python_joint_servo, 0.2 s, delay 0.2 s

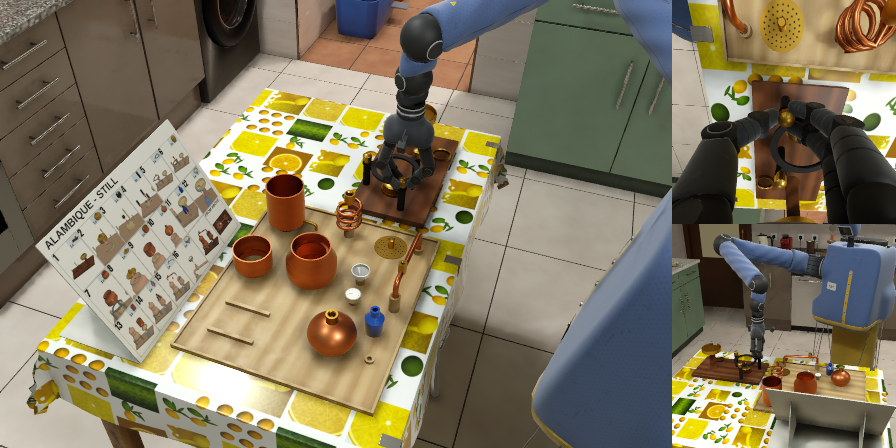R joints 111 35 -115 114 -72 10 142, 695 -160 109, 0 0 -100, 91 41 0, 9, tips 0 -17 176, 15 14 177, -15 14 178. Torso joints 581. Base. Camera -27 792 1046, 52 -53 -67, -71 -71 0
arm.servo_j([1.940, 0.617, -2.003, 1.995, -1.259, 0.181, 2.485])
arm.gripper.move(0.009)
arm.move_thumb(0.000, -0.017, 0.176)
arm.move_index(0.015, 0.014, 0.177)
arm.move_middle(-0.015, 0.014, 0.178)
torso.move(0.581)
base.move(0.000, 0.000, 0.000)

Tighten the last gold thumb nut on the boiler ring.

arm.servo_j([1.939, 0.615, -2.000, 1.992, -1.260, 0.185, 2.886])
arm.gripper.move(0.000)
arm.move_thumb(0.000, -0.006, 0.172)
arm.move_index(0.015, 0.007, 0.175)
arm.move_middle(-0.015, 0.007, 0.175)
